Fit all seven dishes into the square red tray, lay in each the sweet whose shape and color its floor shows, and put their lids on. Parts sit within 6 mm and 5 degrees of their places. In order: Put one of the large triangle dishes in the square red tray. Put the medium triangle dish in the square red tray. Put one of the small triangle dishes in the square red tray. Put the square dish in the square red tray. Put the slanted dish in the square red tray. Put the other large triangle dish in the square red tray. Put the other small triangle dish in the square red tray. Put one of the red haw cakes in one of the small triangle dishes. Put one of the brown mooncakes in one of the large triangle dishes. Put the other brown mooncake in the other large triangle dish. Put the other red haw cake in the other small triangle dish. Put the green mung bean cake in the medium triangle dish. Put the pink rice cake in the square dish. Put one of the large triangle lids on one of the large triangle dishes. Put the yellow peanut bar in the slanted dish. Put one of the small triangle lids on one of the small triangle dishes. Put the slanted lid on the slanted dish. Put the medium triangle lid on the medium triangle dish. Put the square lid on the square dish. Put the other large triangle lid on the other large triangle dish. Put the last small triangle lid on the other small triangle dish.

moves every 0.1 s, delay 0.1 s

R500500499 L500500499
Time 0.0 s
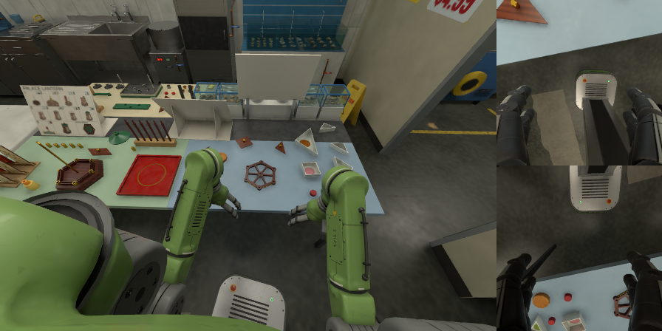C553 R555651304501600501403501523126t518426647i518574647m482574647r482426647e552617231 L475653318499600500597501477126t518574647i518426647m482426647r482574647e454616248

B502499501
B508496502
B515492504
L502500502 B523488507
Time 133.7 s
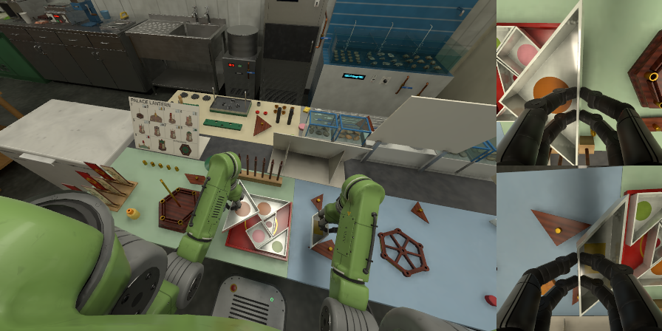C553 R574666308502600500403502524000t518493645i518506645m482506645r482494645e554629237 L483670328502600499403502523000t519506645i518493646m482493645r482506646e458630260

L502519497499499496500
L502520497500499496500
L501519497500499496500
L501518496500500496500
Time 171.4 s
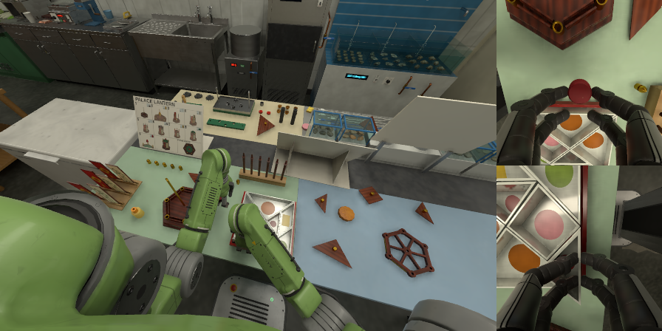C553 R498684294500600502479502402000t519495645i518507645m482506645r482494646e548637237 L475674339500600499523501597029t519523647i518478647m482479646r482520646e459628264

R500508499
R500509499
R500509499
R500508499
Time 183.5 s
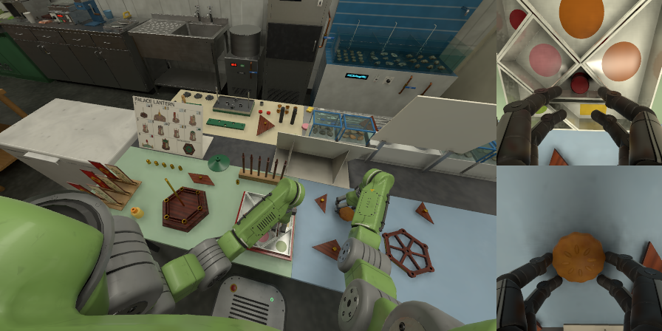C553 R616696337502600501403501522067t519458647i518541647m482534646r482466646e576632269 L533685319499600499523501597049t519533648i518468648m482474646r482526646e474634269

R499478499i500495500 L487480500500498500500i500505499r500501500
R499476499 L485486500500494500500t499496499i500505499
R498476500 L488493500500490500500m500499500
R497476500 L489497501500487501500
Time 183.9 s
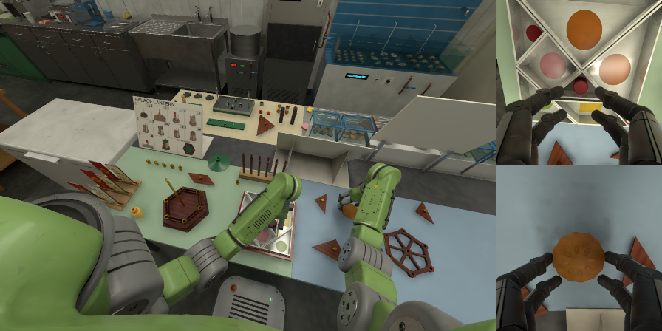C553 R616687337502600502403501522067t519458647i518541647m482534646r482466646e576631270 L528679319500600499514501599039t518527647i518473647m482474646r482526646e472633268

R496477500 L487497502500486501500
R490480500 L484495502500486500500
R482485501r500499500 L481495501500486500500
R472490501 L480496501500486500500
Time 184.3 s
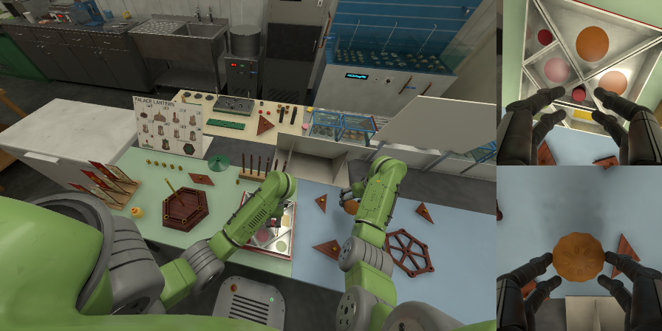C553 R612679337502600502403501522067t519458647i518541647m482534646r482466646e574630269 L521678320500600499494501600038t518527647i518473647m482473646r482526646e468633266

R465495502 L479496501500486500500
R461499502 L480495501500486500500
R460500503 L480496501500486500500
R460500503 L480496502500486501500
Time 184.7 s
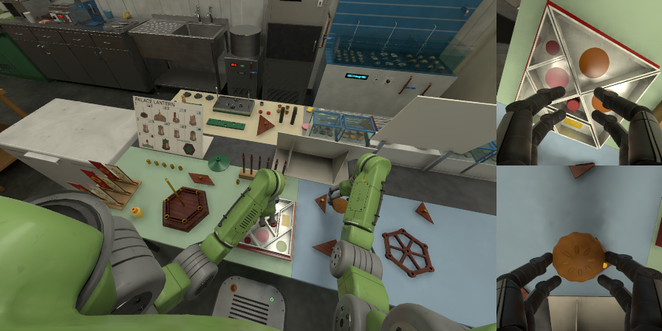C553 R597678339502600502403502522067t519458647i518541647m482534646r482465646e568632267 L513676320500600499474501596038t518527647i518473647m482473646r482526646e465634264

R460500502 L480495502500487501500
R460500501 L480495502500487500500
R460499501 L481495502500486500500
R460499502 L481495501500486500500
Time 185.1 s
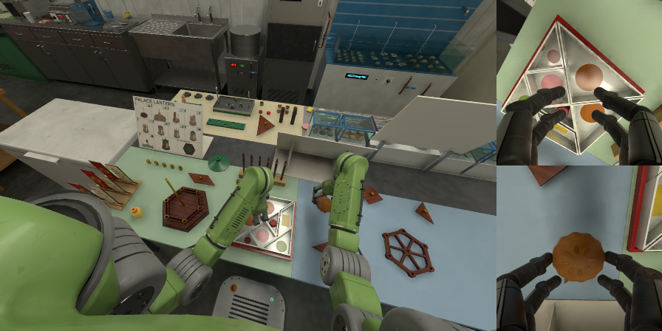C553 R581678339502600501403502523067t519458647i518541647m482534646r482465646e561634265 L505674321501600499455501589038t518527647i518473647m482473646r482526646e462634262

R460499503 L481495502500486500500
R460501502 L481496501500486501500
R461500502 L480495502500486501500
R462499502 L481495502500486500500
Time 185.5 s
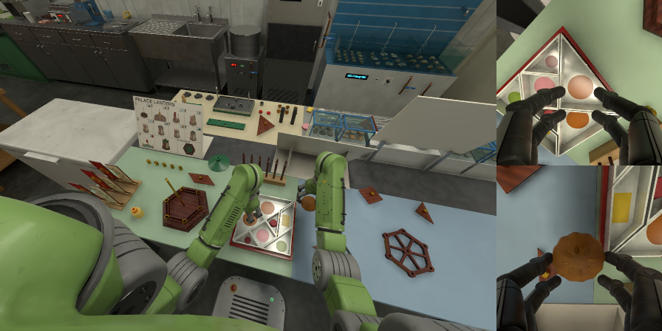C553 R564678341502600501403502523067t519458647i518541647m482534646r482465646e556635264 L497672322501600499438501578038t518527647i518473647m482473646r482526646e459633260

R461500503 L481496502500486500500
R460500503 L481496501500486501500
R460499502 L481495501500487501500
R461499502 L481495501500487500500
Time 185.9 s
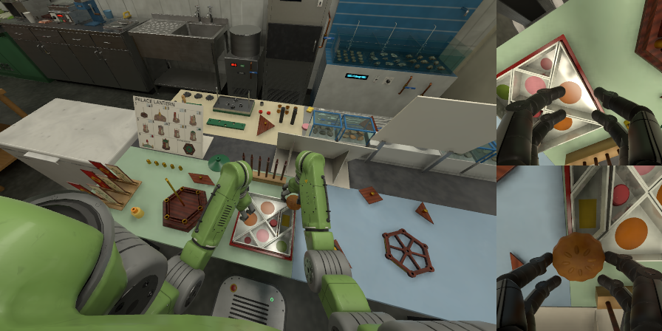C553 R547679342502600501403502522067t519458647i518541647m482534646r482465646e551635265 L489670323501600499423501564038t518527647i518473647m482473646r482526646e458633258

R461499502 L481496501500486500500
R462500501 L481496501500486500500
R463500502 L481496501500486501500
R468502502 L482495502500486501500
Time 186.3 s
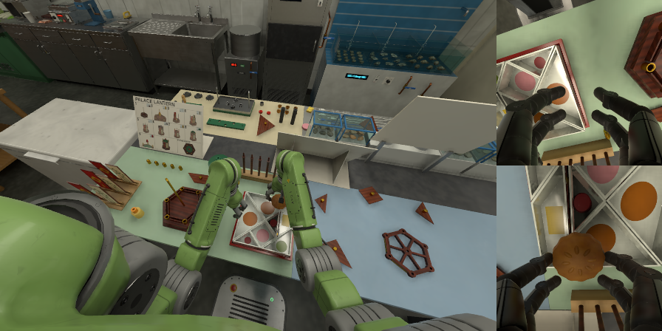C553 R532679344502600501403502522067t519458647i518541647m482534646r482465646e546635268 L481669323501600499412501547038t518527647i518473647m482473646r482526646e457632256

R475506501 L482495502500486500500
R484511499500500501500 L483495501500487500500
R493513499 L485496500500489501500
R498513499 L488497500500491501500
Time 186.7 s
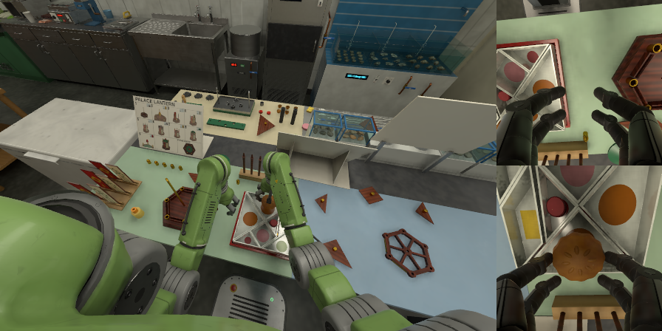C553 R524683344502600501403502523067t519458647i518541647m482534646r482465646e543635268 L474667324501600499405501530038t518527647i518473647m482473646r482526646e457631255

R500510499 L492498500500493500500
R501505499 L495498500500496500500
hold
hold
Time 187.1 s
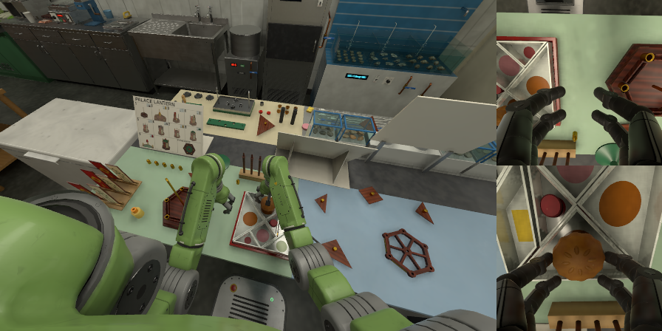C553 R524686344502600501403501523067t519458647i518541647m482534646r482465646e543636268 L472666324501600499403501523038t518527647i518473647m482473646r482526646e457631255

R500499499 Le498480492
hold
hold
R501499499
R502499499 L502500498
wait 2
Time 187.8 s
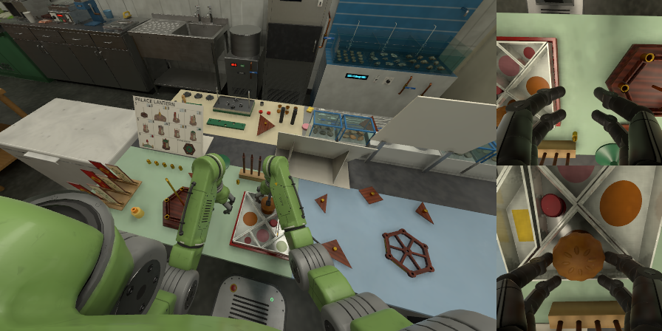C553 R524686344502600501403501523067t519458647i518541647m482534646r482465646e543636268 L472667324501600499403501523038t518527647i518473647m482473646r482526646e457631255

hold
R500500498
R500502498
R500505498
R500507499
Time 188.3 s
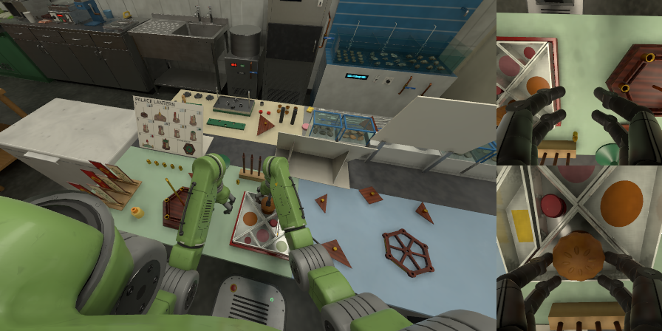C553 R524687344502600501403501522067t519458647i518541647m482534646r482465646e543637268 L472667324501600499403501523038t518527647i518473647m482473646r482526646e457631255

R500509499
R500509499
R500508498
R500508498
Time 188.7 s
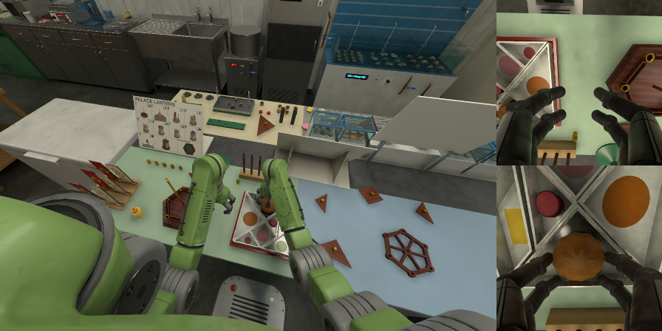C553 R524691344502600501403501523067t519458647i518541647m482534646r482465646e543637267 L472667324501600499403501523038t518527647i518473647m482473646r482526646e457631255

R500507498
R501504499
hold
hold
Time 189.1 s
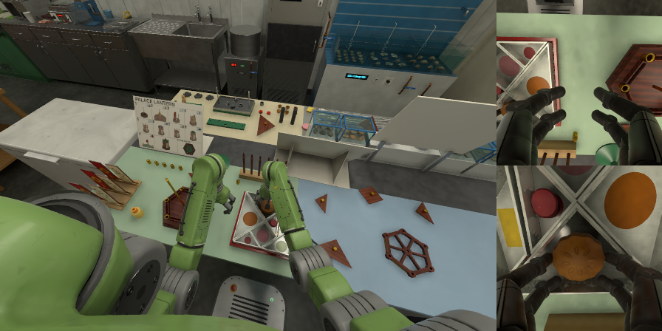C553 R524694344502600501403501523067t519458647i518541647m482534646r482465646e544638267 L472667324501600499403501523038t518527647i518473647m482473646r482526646e457631255

hold
R500500499t500502500i500498500
Rt500499500i500499500
Ri500501500m500501500r500499500
Rt500498500i500502500m500502500r500498500
Rt500498500i500503500m500503500r500497500
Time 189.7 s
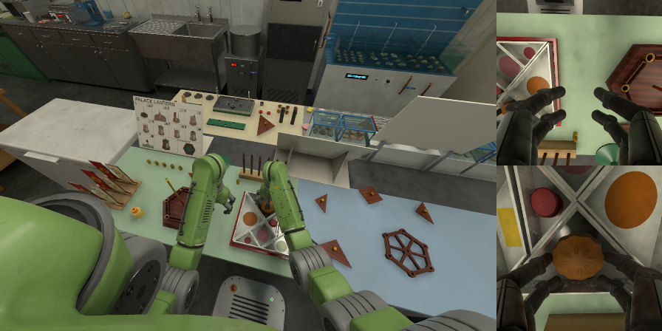C553 R524694344502600501403501523068t519457647i518541647m482535646r482465646e544638267 L472667324501600499403501523038t518527647i518473647m482473646r482526646e456631255

Rt500497500i500505500m500504500r500496500
Rt500497500i500507500m500509500r500491500
Rt500499500i500508499m500509500
Ri500507499
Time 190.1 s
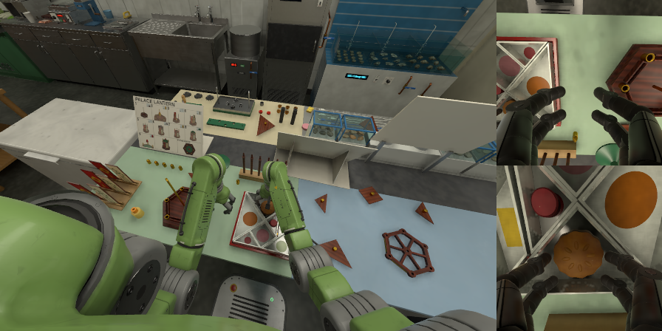C553 R524694344501600501403501523075t519454647i518545647m482542646r482457647e544638267 L472667324501600499403501523038t518527647i518473647m482473646r482526646e456631255

Ri500506499
hold
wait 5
R500496499
R500491499
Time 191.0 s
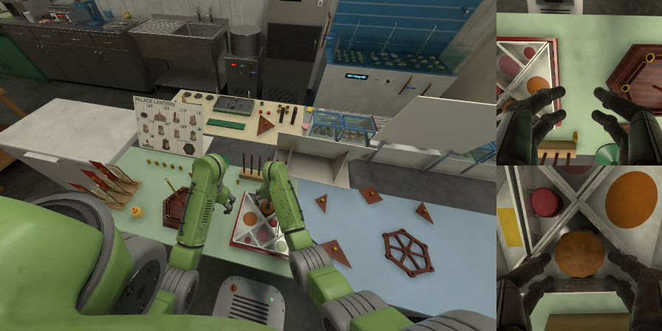C553 R524693344501600501403501523078t519454647i518548646m482545646r482455646e543638267 L472667324501600499403501523038t518527647i518473647m482473646r482526646e456631255

R500485499i500503500
R500481499i500498500
R500476498i500495500
R501474497
